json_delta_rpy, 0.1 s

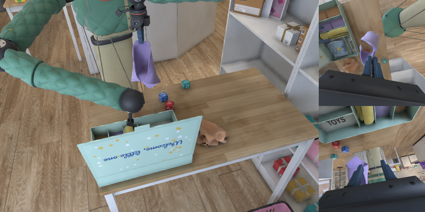R 685 -149 239, -76 12 -64, -15 -99 0, 50. L 496 2 400, 0 0 -100, -80 60 0, 4. Base. Camera 1492 -335 962, -67 28 -68, 42 91 -4

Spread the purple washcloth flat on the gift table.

{"left": {"position": {"x": -0.4, "y": -0.1, "z": -0.2}, "rotation": {"roll": -0.1, "pitch": -0.2, "yaw": -3.9}, "grip": 0.00}}
